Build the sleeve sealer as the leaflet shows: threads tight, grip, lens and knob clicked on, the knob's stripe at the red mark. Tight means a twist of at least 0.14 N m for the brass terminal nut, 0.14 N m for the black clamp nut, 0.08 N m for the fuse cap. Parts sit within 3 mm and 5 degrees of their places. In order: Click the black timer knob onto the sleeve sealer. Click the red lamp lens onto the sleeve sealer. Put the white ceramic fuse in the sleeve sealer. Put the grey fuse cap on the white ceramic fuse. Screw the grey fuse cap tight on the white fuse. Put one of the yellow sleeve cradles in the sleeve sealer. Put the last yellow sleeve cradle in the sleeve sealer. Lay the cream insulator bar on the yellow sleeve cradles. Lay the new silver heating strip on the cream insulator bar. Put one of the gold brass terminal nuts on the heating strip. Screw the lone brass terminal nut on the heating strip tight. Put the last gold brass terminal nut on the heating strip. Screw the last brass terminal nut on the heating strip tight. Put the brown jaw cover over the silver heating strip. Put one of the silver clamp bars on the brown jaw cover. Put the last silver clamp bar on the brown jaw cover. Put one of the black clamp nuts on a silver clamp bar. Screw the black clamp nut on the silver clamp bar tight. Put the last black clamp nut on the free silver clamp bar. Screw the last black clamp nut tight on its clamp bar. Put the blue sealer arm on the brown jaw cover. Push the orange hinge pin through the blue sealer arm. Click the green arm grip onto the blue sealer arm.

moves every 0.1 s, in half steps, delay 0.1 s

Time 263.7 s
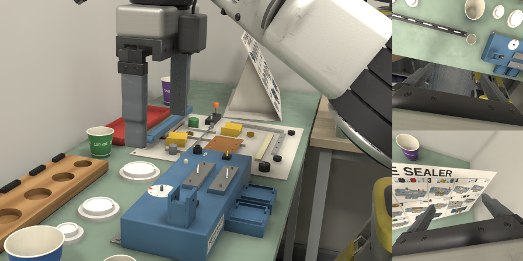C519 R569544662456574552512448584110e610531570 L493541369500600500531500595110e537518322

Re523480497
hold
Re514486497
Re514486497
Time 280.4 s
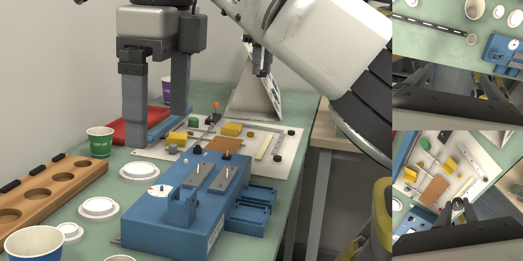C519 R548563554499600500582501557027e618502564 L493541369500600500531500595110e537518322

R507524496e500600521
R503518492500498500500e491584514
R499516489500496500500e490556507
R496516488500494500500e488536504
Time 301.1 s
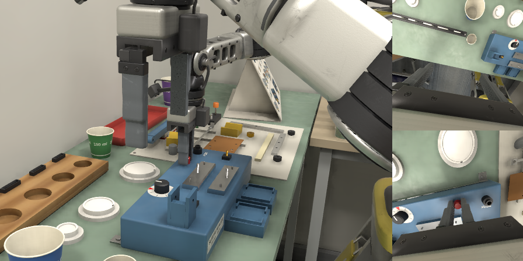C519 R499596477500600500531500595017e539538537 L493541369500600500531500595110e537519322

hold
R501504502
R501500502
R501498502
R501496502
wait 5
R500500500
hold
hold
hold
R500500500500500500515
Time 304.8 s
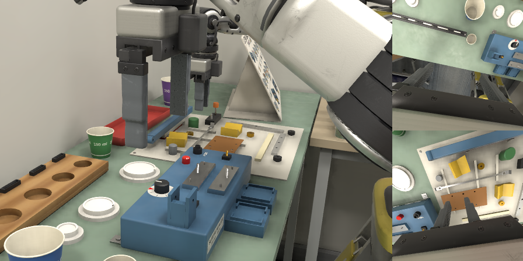C519 R508581535500600500531500595032e572531565 L493541369500600500531500595110e537519322

R512500587500498500500
R510500587
R510500592e527490508
R512500591
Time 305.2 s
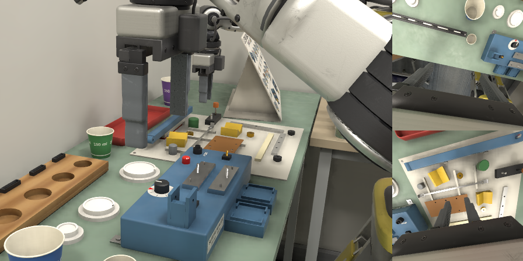C519 R511581556500600499530501595032e582530568 L493541369500600500531500595110e537519322

R511500589
R513500588
R514502590
R515506592
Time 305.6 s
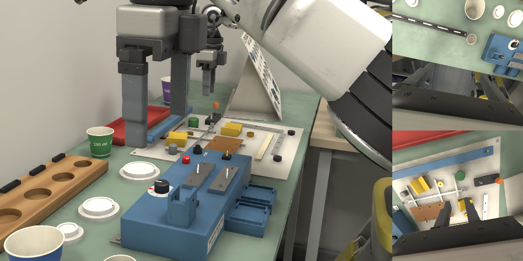C519 R513581576500600499530501595032e585529569 L493541369500600500531500595110e537519322

R513512588
R511528571
R510544549502500499500
R507548530
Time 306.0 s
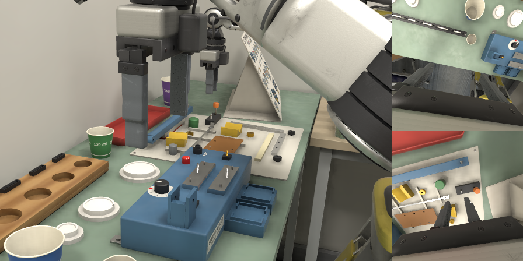C519 R516586590500600499530501595032e585530569 L493541369500600500531500595110e537519322

R506538520
R503520510
R501508502
hold
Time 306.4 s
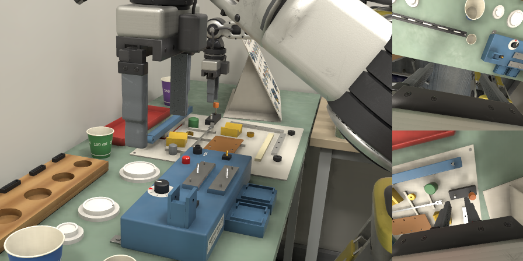C519 R517592593501600500530500595032e584533568 L493541369500600500531500595110e537519322

hold
R498508496500500500492
R498516492
R497528490
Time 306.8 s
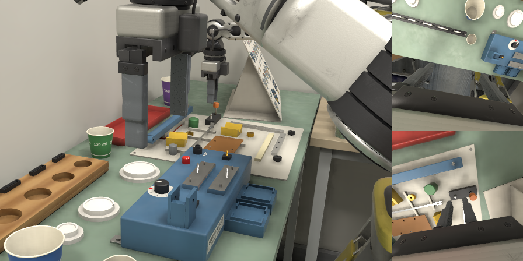C519 R517593593500600500530500595024e584533568 L493541369500600500531500595110e537519322

R497534490
R499536494
R499532498
R500526500
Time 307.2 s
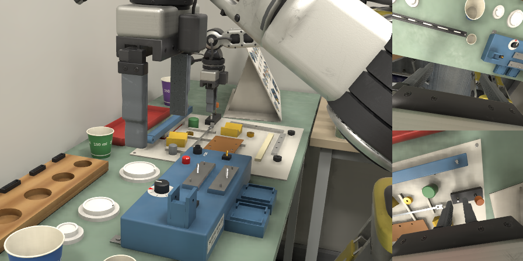C519 R516600591501600500530500595024e583535568 L493541369500600500531500595110e537519322

R499516498
R502508499
hold
R500500500
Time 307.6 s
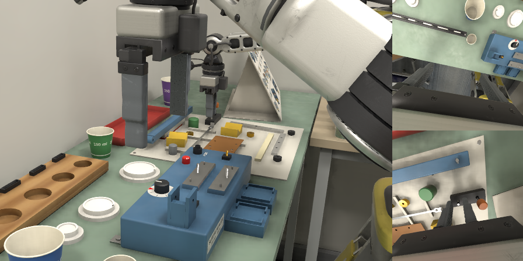C519 R516604591501600500530500595024e583536568 L493541369500600500531500595110e537519322

hold
R500500500501500502497
hold
R500500500500500500497
hold
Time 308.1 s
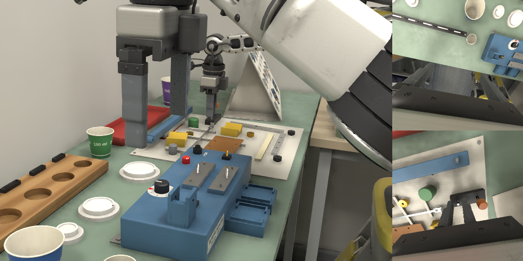C519 R516604591500600500530500595021e584536568 L493541369500600500531500595110e537519322

R500500500500500500497
hold
R500500500500500500497
hold
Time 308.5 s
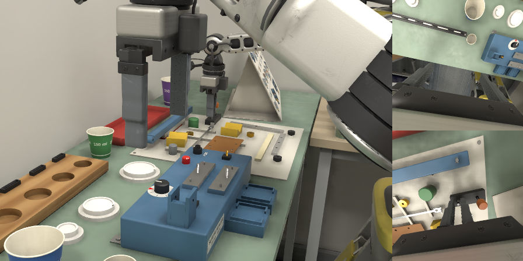C519 R516604591500600500530500595015e584536568 L493541369500600500531500595110e537519322

R500500500500500500497
hold
R500500500500500500497
hold
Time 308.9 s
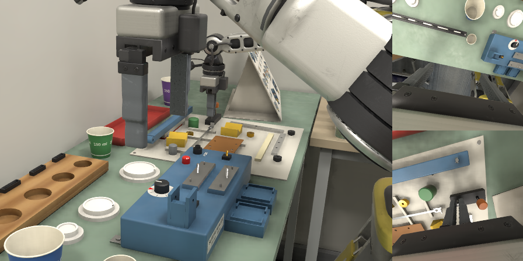C519 R516604591500600500530500595008e584536568 L493541369500600500531500595110e537519322

hold
hold
R500492500
R500482500500500500507
R502474499
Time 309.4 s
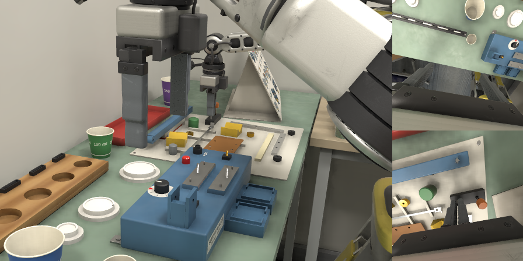C519 R516602591500600500530500595005e584536568 L493541369500600500531500595110e537519322

R502466499
R500442500
R500422496
R498418479
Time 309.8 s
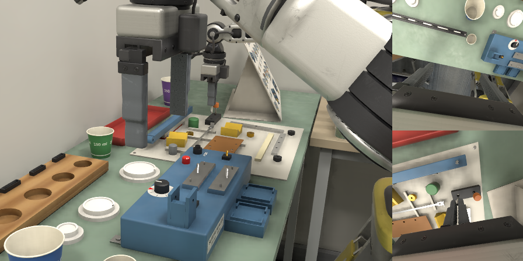C519 R516592591500600500530500595005e585534568 L493541369500600500531500595110e537519322

R495428460
R491452435e504480503
R492478416
R494494411
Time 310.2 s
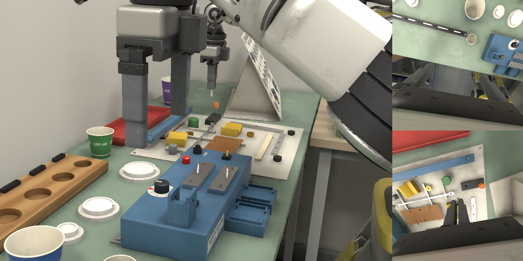C519 R515580580500600501530499595005e586529569 L493541369500600500531500595110e537519322

R492498412
R490500413
R490500413497500499500
R491498410
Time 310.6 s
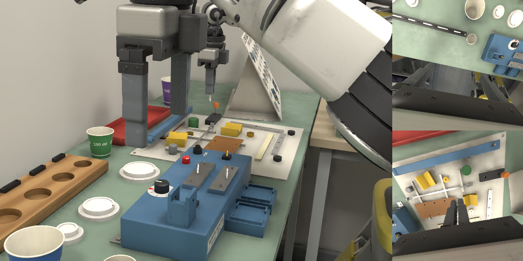C519 R513579562500600501530499595005e585529569 L493541369500600500531500595110e537519322

R492498407
R489500406
R488502409
R489502411
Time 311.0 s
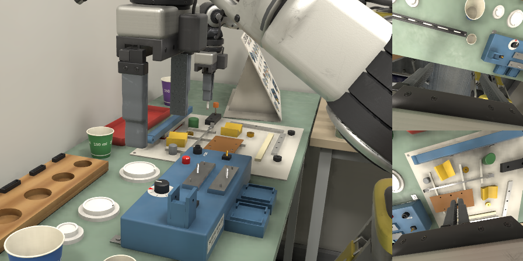C519 R511579542500600500531500595005e579529567 L493541369500600500531500595110e537519322

R492500412e458498484
R492498412e454494481
R491498410
R490500408
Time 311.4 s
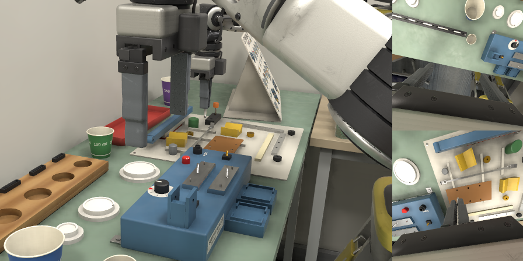C519 R509579523500600500531500595005e570529564 L493541369500600500531500595110e537518322

R488498409
R488498409
R491498410
R490502417
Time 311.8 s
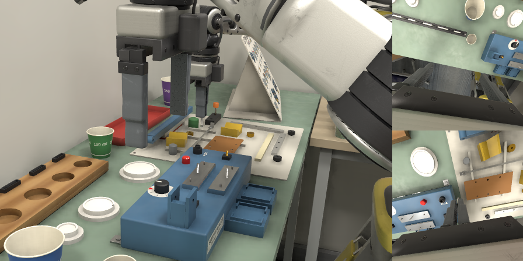C519 R507579503500600500531500595005e557530557 L493541369500600500531500595110e537519322

R490508430
R494520458
R499528485
R502520499
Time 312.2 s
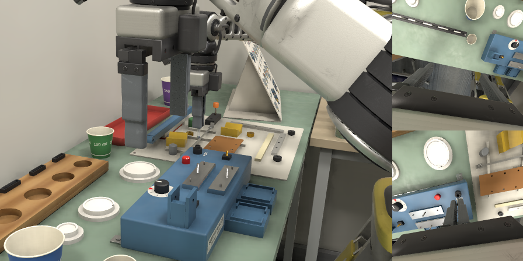C519 R505581491501600500530500595005e548531549 L493541369500600500531500595110e537519322

hold
hold
hold
R498504501
R497508504
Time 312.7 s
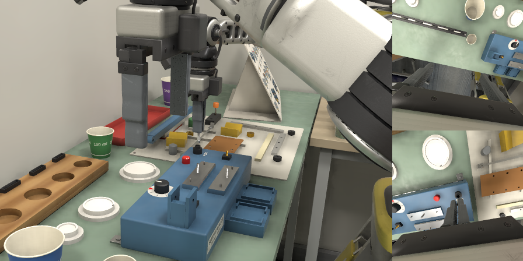C519 R505583491500600500530500595005e548532549 L493541369500600500531500595110e537519322

R497510504
R498508501
R500508500
R500506500
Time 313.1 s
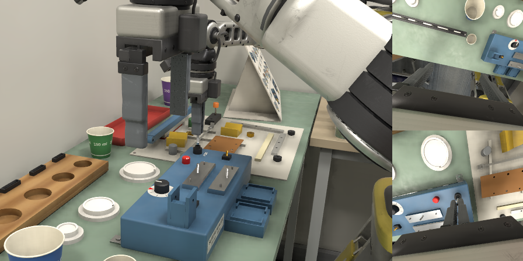C519 R505585492500600500531500595005e548533549 L493541369500600500531500595110e537519322

R500506500
hold
R498506501
R498506501
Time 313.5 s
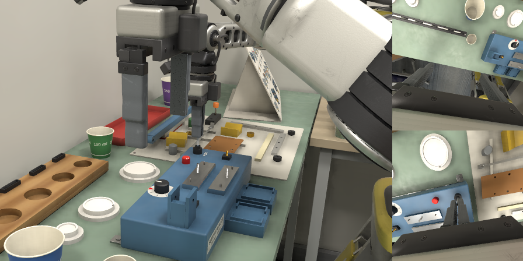C519 R505586492500600500531500595005e549534549 L493541369500600500531500595110e537519322

R500506500
R500506500
R500506500
R500506500
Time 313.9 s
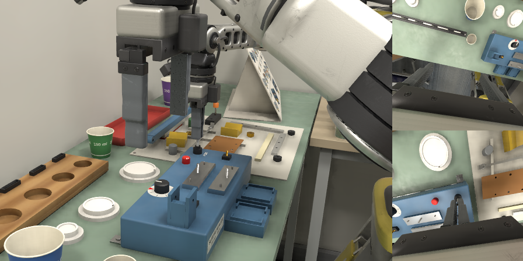C519 R505587492500600500530500595005e549534549 L493541369500600500531500595110e537519322

R501506502
R501506502
R500506500
R498506501
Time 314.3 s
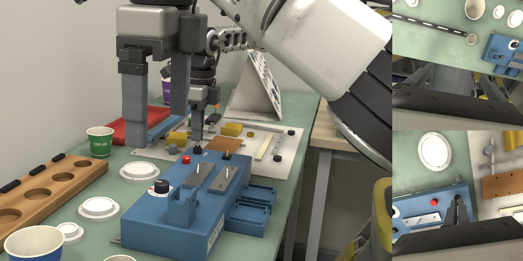C519 R505588492500600499531501595005e549535549 L493541369500600500531500595110e537519322

R500506500
R500506500
R500506500
R500500500
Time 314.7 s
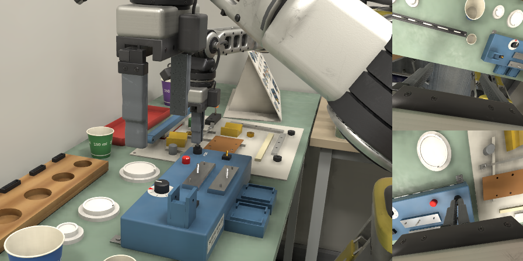C519 R505590492500600500531500595005e549535549 L493541369500600500531500595110e537519322

hold
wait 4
R500500500500500500515
hold
hold
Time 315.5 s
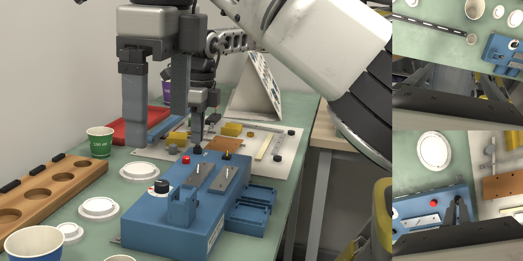C519 R505590492500600500531500595020e549535549 L493541369500600500531500595110e537519322

hold
R500478500500500500516
R496460505
R486462530
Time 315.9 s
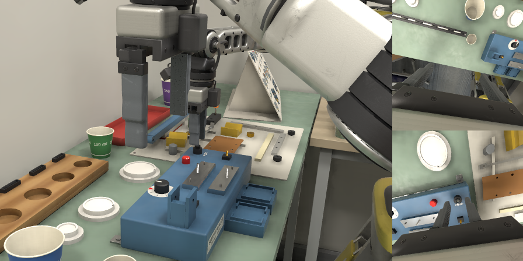C519 R505588492500600500531500595036e549535549 L493541369500600500531500595110e537519322

R474478559
R466494577
R461504580
R461508580
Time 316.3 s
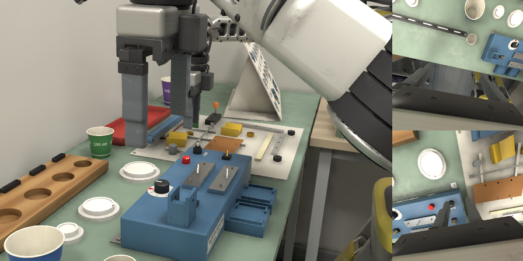C519 R500583502500600499530500595036e552532552 L493541369500600500531500595110e537519322

R462510579
R468520576501502502500
R473534564
R481550542
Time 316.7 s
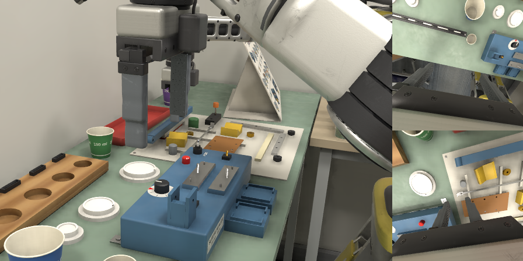C519 R492585519500600499531501595036e555533555 L493541369500600500531500595110e537519322

R492560520
R498554505
R498538501
R499520498
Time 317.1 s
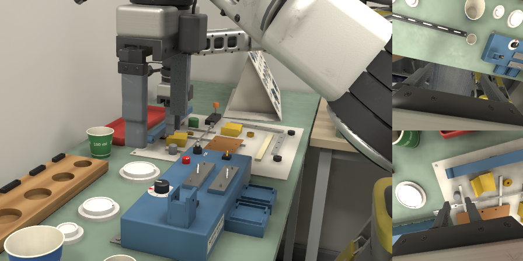C519 R490597525500600500531500595036e556537555 L493541369500600500531500595110e537519322

hold
hold
hold
R500508500
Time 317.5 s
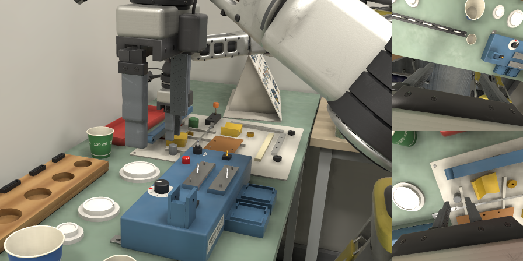C519 R490599525500600500531500595036e556538554 L493541369500600500531500595110e537519322

R499520498
R499530498
R498530496
R501526497
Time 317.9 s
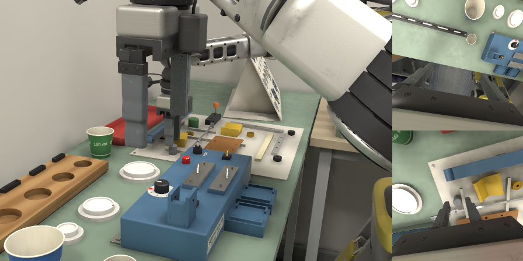C519 R490604525500600500531500595036e555540554 L493541369500600500531500595110e537519322

R499518498
R500510500
hold
hold
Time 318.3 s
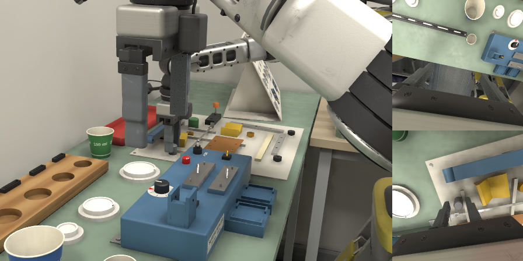C519 R490607524500600500531500595036e555542553 L493541369500600500531500595110e537519322

hold
R500500500500500500464
hold
hold
hold
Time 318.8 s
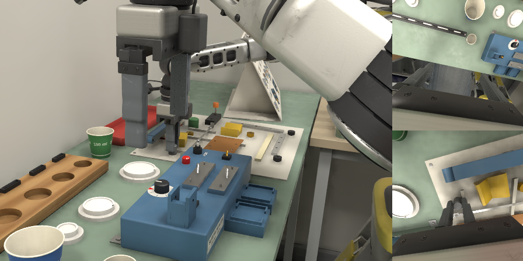C519 R490607524500600500531500595020e555542553 L493541369500600500531500595110e537519322

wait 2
R500482500
R502460499
R502434499
R502418499
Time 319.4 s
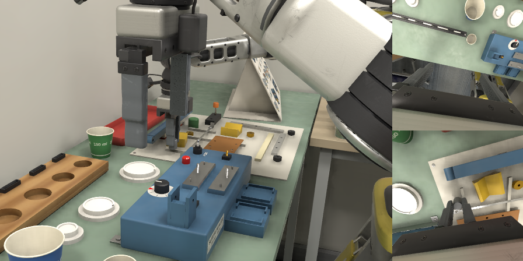C519 R490599524500600500531500595020e556539554 L493541369500600500531500595110e537519322

R503412496
R507416487
R517436464501500497500
R527458440
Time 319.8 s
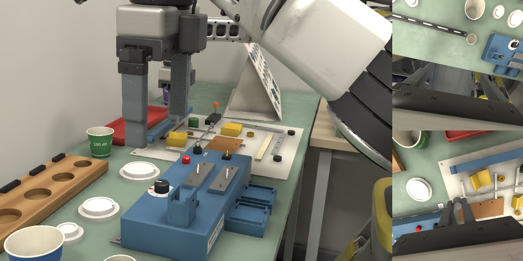C519 R491583522499600500531500595020e556533555 L493541369500600500531500595110e537519322

R533480426e489486492
R536494422
R537500420
R534502419
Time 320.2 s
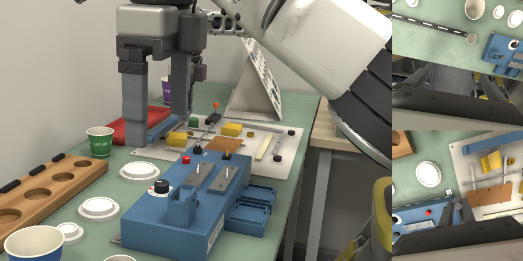C519 R498580506500600500531500595020e553530553 L493541369500600500531500595110e537518322

R531502425
R527504440
R518516466
R507524487
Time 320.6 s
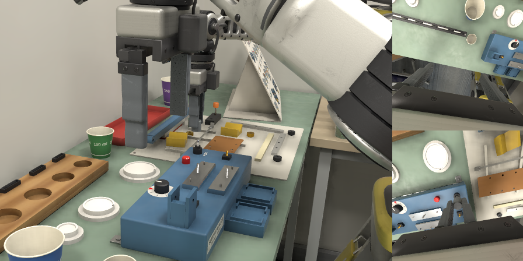C519 R505581492500600500531499595020e548531549 L493541369500600500531500595110e537518322

R502520499
R500510500
R500504500
hold
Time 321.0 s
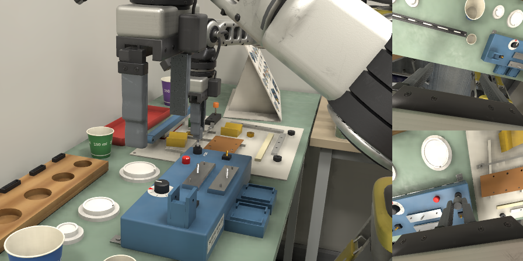C519 R505584491501600500531500595020e548533549 L493541369500600500531500595110e537518322

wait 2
R501502502
R502504504
R502508504
R501510502
